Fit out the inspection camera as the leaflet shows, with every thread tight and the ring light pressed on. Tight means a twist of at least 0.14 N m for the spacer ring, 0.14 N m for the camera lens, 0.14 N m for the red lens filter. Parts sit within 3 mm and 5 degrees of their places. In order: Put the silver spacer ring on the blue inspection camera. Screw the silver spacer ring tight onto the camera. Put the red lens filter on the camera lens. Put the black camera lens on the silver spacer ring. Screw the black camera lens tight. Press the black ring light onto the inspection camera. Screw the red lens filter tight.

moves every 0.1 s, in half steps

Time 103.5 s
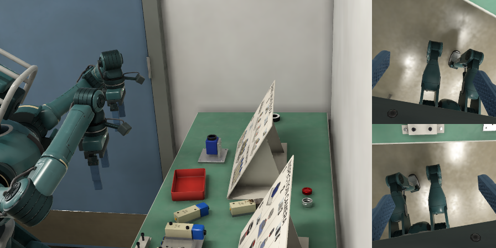C523 R429668556500600500499500400110e400647496 L429671654500600500499500400110e402650715

hold
R500494500 L500494500
R500480500e500482500 L500480500e500482500
R500464500e500464500 L500464500e500464500
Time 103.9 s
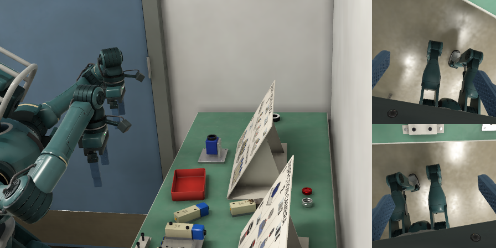C523 R429665556500600500499500400110e400646496 L430668654500600500499500400110e402649715

R498454501e500456500 L500454500e500456500
R500452500e501456502 L500452500e500456497
R500456500e501458502 L500456500e502458499
R500462500e500460500 L500462500e500460500
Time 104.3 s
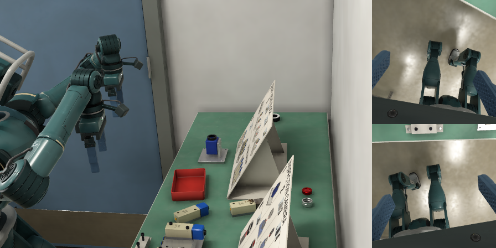C523 R429655556500600500499500400110e401636496 L429658654500600500499500400110e402639715

R500470500e497464497 L500470500e498464504
hold
R500498500 L500498500
hold
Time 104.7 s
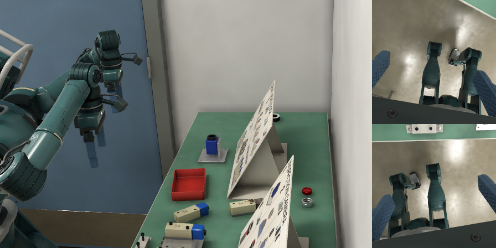C523 R429652556500600500499500400110e400631496 L430655654500600500499500400110e402634715

hold
hold
hold
B504501506
B511503517
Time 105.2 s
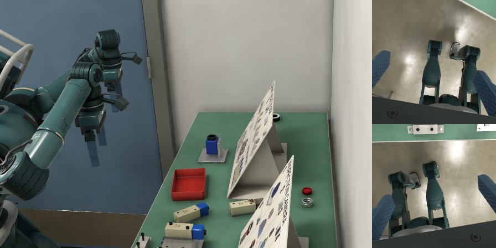C523 R430652558500600500500500400110e402631496 L430655655501600500501500400110e402634716

B520505529
B528507541
B534510551
B539512559
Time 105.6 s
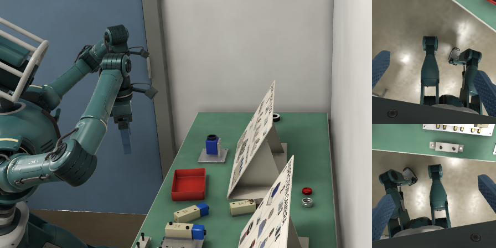C523 R449652575500600500514500401110e425631508 L435655671500600500514500401110e400634726

B544513566
B547514571
B548515574
B548515574
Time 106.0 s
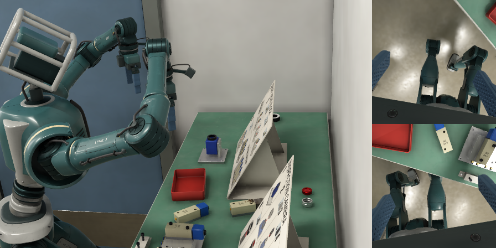C523 R474652607500600500535500406110e464631536 L439655698500600500536500407110e392634743

B548515573
B545514569
B541513563
B536511554
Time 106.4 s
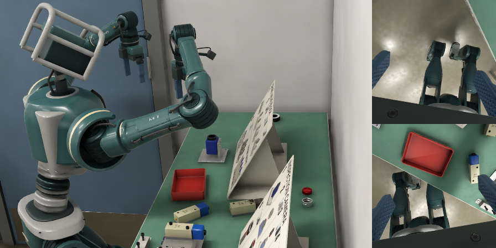C523 R490652642500600500554500416110e496631572 L437655724500600500554500416110e382634759

B529508544
B522506534
B514503521
B506501509
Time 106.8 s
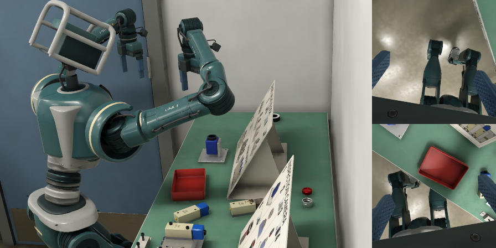C523 R494652658500600500561500421110e509631592 L435655735500600500561500421110e375634766

hold
hold
hold
hold
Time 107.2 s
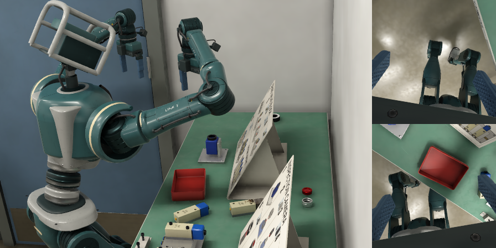C523 R494652658500600500561500421110e509631592 L434655735500600500561500421110e375634766

hold
hold
R515500490500518500460e492488481
R533500480500536500460e485478461
R557498465500540500460e480478446
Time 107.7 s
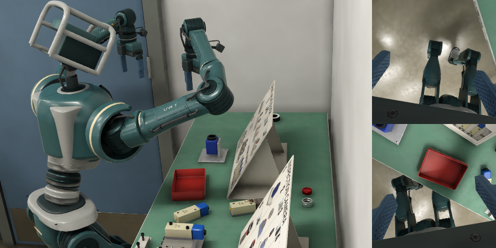C523 R498652655500600500550500413098e508629588 L434655735500600500561500421110e375634766

R577498452500542500460e476482439
R586500444500542500463e476484441
R588500446500540500500e477486451
R588502446500540500500e482492463
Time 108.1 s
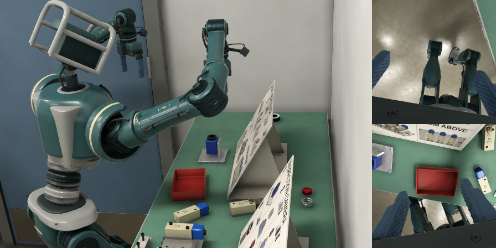C523 R516652644499600500520500402062e503625576 L434655735500600500561500421110e375634766

R585502445500540497500
R585506445500542497500
R588512446499542498500
R586518444499542498500
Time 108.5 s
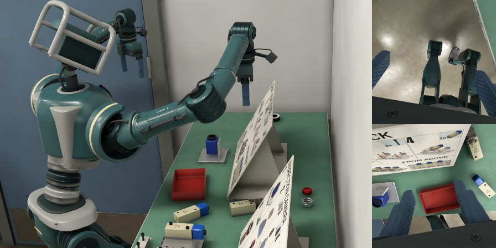C523 R535653632500600500489500401052e502628572 L434655735500600500561500421110e375634766

R582522445499540498500
R578530446500540500500
R575544449500542500500
R566560451499542498500
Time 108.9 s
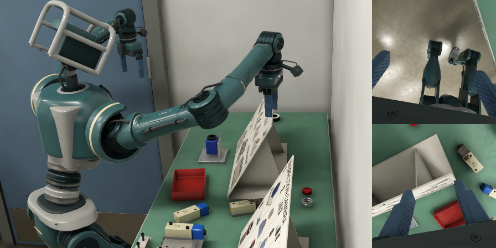C523 R553660620499600501458500409052e503632570 L434655735500600500561500421110e375634766

R557570456499540498500
R551578461499540498500
R545584464499542498500
R539588469502542499500e503524492
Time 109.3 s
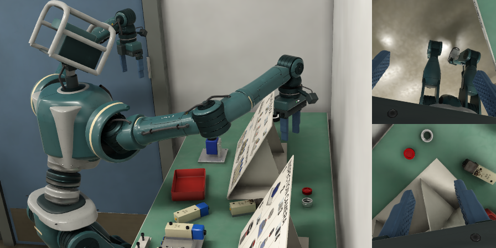C523 R564677611499600500431499427052e505639569 L434655735500600500561500421110e375634766

R535588473502540499500
R530592477499540498500
R527594479499540498500
R523588483502540499500
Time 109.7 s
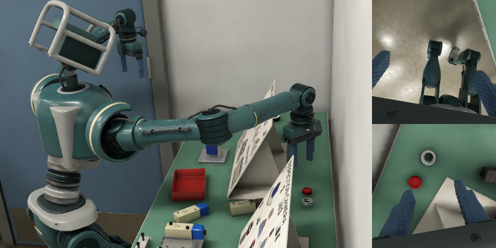C523 R572698605500600500412500452052e506644569 L434655735500600500561500421110e375634766

R518574487502538499500
R512552492500524500500
R506530498
R501512502
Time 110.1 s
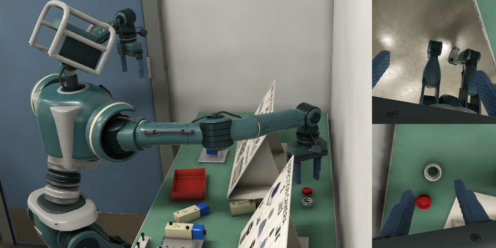C523 R574710603499600500405500469052e507649570 L434655735500600500561500421110e375634766

R500504500
hold
hold
R501516502
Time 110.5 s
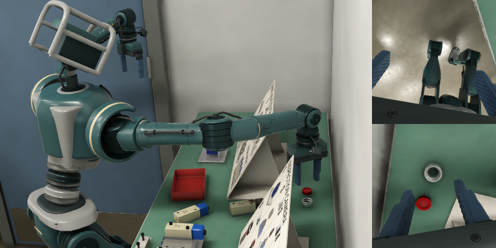C523 R574711603500600500405500469052e507649570 L434655735500600500561500421110e375634766

R501534502
R501552502
R500564500
R500562500e504516507
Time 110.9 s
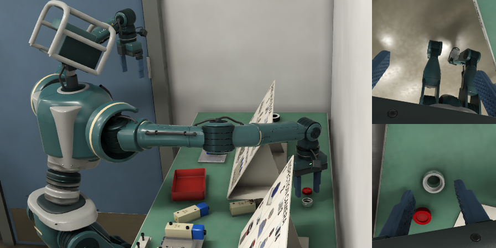C523 R575723604499600500405500469052e508652571 L434655735500600500561500421110e375634766

R500552500
R500536500
R500522500
R500510500
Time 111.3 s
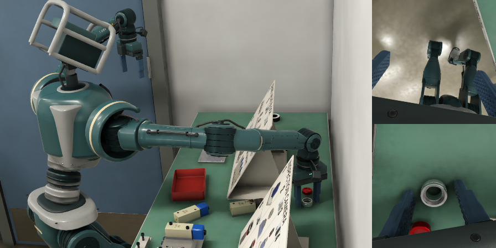C523 R575730604500600500405500469052e509655573 L434655735500600500561500421110e375634766

hold
R500500500
R500500500499500498472
hold
hold
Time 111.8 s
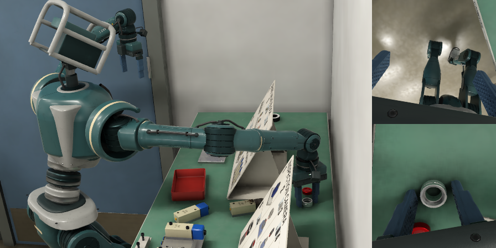C523 R574731604500600500405500469041e509655573 L434655735500600500561500421110e375634766

hold
hold
hold
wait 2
R500480500501500502490
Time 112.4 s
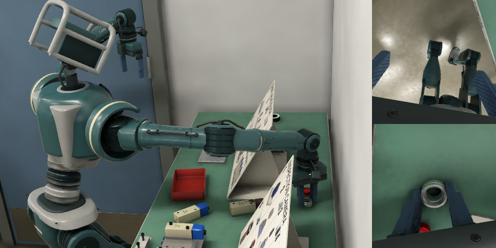C523 R575731604500600500405500469030e509655573 L434655735500600500561500421110e375634766

R500458500
R499428498
R495406497
R486396493
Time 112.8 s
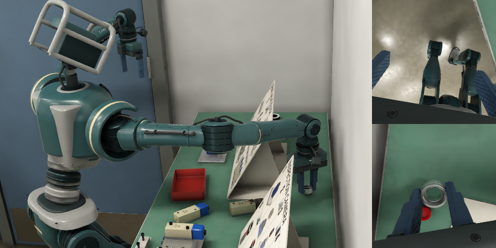C523 R574716603500600500405500469030e507650570 L434655735500600500561500421110e375634766

R476396494500500500500e481466472
R462400493
R447408493
R433418492
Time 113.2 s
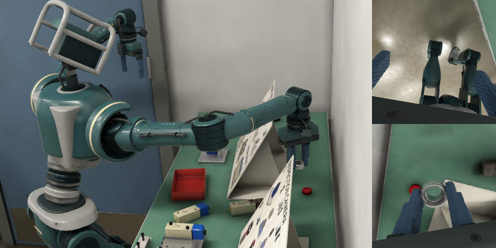C523 R566694602501600501405501469030e502645561 L434655735500600500561500421110e375634766

R420428495
R410442503
R405454513
R407470530
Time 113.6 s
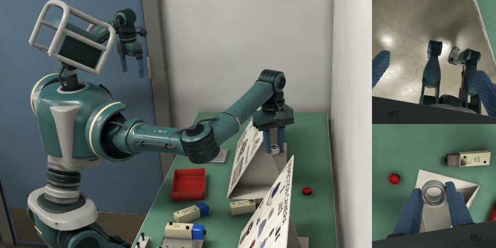C523 R547680602501600501405501469030e495647551 L434655735500600500561500421110e375634766

R410484548500494503500
R421496568500464503500
R434506586500430503500e515472524
R446512597500416503500
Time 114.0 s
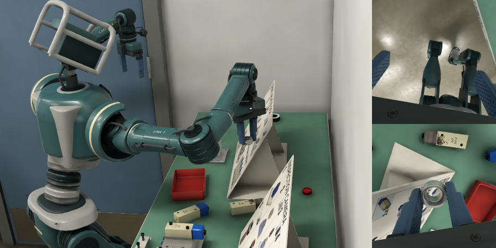C523 R529678616500600500417500444030e496645553 L434655735500600500561500421110e375634766

R457512600501414502500
R464516602501412502500
R467518602501412502500
R468518607501412502500e531466579
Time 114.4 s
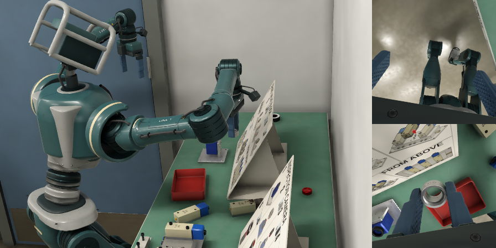C523 R521681638500600500469500405030e503638566 L434655735500600500561500421110e375634766

R471518607500414500500
R471518607502414499500
R469520605503414500500
R469520605501412502500e517490599
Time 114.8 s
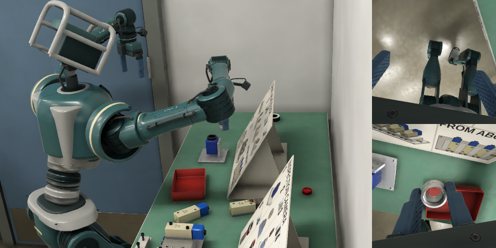C523 R514685661500600500534500406030e509633586 L434655735500600500561500421110e375634766

R471518607500412500500
R472520606500414500500
R472520603501414502500
R476520592503414500500e495512589
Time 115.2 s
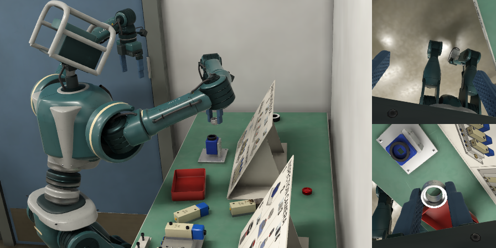C523 R508689684500600499585500447030e510634609 L434655735500600500561500421110e375634766

R480518581502420499500
R486514557502450499500
R492512533
R498506513
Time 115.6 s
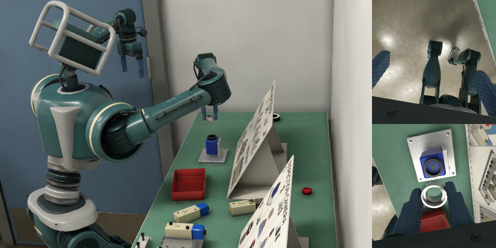C523 R505692697500600500599500483030e509636622 L434655735500600500561500421110e375634766

R500502503500500500500
hold
hold
R503518503
R505538506
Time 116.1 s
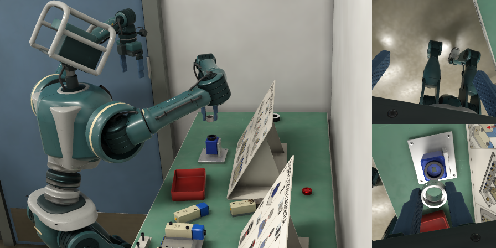C523 R505694698500600500599500483030e509637623 L434655735500600500561500421110e375634766

R504554505
R501558502
R499542498
R500522497
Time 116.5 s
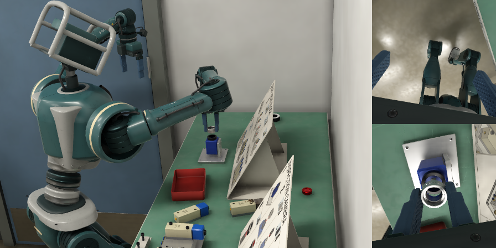C523 R505705698500600500599500483030e510642624 L434655735500600500561500421110e375634766

hold
R500502500
hold
hold
R500508503
